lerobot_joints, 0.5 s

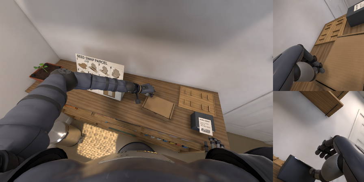R joints -40 51 -45 85 -107 -103 156, 194 -422 914, 90 -26 -34, 33 -9 94, 37, tips 15 21 125, 21 73 125, 4 72 125, -12 73 122, -28 75 109. L joints 73 15 -116 82 59 -4 20, 496 -109 928, 7 -30 -95, -30 90 -31, 0, tips 13 -56 118, 21 -43 122, 4 -53 126, -13 -51 121, -28 -53 109. Torso joints 849. Base. Head 0 56. Camera 121 0 1548, 56 0 -83, 0 -100 0
{"right_j1.pos": -40.1, "right_j2.pos": 51.5, "right_j3.pos": -44.9, "right_j4.pos": 85.1, "right_j5.pos": -106.9, "right_j6.pos": -103.2, "right_j7.pos": 155.8, "right_grip.pos": 38, "right_thumb_x.pos": 15.3, "right_thumb_y.pos": 20.7, "right_thumb_z.pos": 124.7, "right_index_x.pos": 20.9, "right_index_y.pos": 72.7, "right_index_z.pos": 125.3, "right_middle_x.pos": 3.8, "right_middle_y.pos": 72.1, "right_middle_z.pos": 125.0, "right_ring_x.pos": -12.4, "right_ring_y.pos": 73.5, "right_ring_z.pos": 121.7, "right_little_x.pos": -27.5, "right_little_y.pos": 75.2, "right_little_z.pos": 109.4, "left_j1.pos": 73.2, "left_j2.pos": 15.4, "left_j3.pos": -116.1, "left_j4.pos": 82.1, "left_j5.pos": 58.9, "left_j6.pos": -3.8, "left_j7.pos": 19.8, "left_grip.pos": 0, "left_thumb_x.pos": 13.4, "left_thumb_y.pos": -56.5, "left_thumb_z.pos": 118.5, "left_index_x.pos": 20.6, "left_index_y.pos": -43.4, "left_index_z.pos": 122.3, "left_middle_x.pos": 3.5, "left_middle_y.pos": -52.5, "left_middle_z.pos": 125.9, "left_ring_x.pos": -12.7, "left_ring_y.pos": -50.8, "left_ring_z.pos": 121.3, "left_little_x.pos": -27.8, "left_little_y.pos": -53.0, "left_little_z.pos": 109.2, "t1.pos": 848.7, "forward.pos": 0.0, "left.pos": 0.0, "turn_left.pos": 0.0, "pan.pos": 0.0, "tilt.pos": 55.9}

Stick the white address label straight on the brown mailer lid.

{"right_j1.pos": -31.4, "right_j2.pos": 44.8, "right_j3.pos": -44.2, "right_j4.pos": 71.7, "right_j5.pos": -110.3, "right_j6.pos": -106.0, "right_j7.pos": 161.8, "right_grip.pos": 38, "right_thumb_x.pos": 15.4, "right_thumb_y.pos": 20.6, "right_thumb_z.pos": 124.7, "right_index_x.pos": 20.9, "right_index_y.pos": 72.7, "right_index_z.pos": 125.3, "right_middle_x.pos": 3.8, "right_middle_y.pos": 72.2, "right_middle_z.pos": 125.0, "right_ring_x.pos": -12.5, "right_ring_y.pos": 74.0, "right_ring_z.pos": 121.7, "right_little_x.pos": -27.6, "right_little_y.pos": 74.6, "right_little_z.pos": 108.7, "left_j1.pos": 73.2, "left_j2.pos": 15.3, "left_j3.pos": -116.1, "left_j4.pos": 82.0, "left_j5.pos": 59.0, "left_j6.pos": -3.7, "left_j7.pos": 19.8, "left_grip.pos": 0, "left_thumb_x.pos": 20.4, "left_thumb_y.pos": -79.1, "left_thumb_z.pos": 102.7, "left_index_x.pos": 19.2, "left_index_y.pos": -29.6, "left_index_z.pos": 114.5, "left_middle_x.pos": 5.0, "left_middle_y.pos": -39.3, "left_middle_z.pos": 118.7, "left_ring_x.pos": -12.7, "left_ring_y.pos": -50.9, "left_ring_z.pos": 121.4, "left_little_x.pos": -27.8, "left_little_y.pos": -53.3, "left_little_z.pos": 109.2, "t1.pos": 848.8, "forward.pos": 0.0, "left.pos": -0.1, "turn_left.pos": 0.0, "pan.pos": 0.1, "tilt.pos": 55.9}
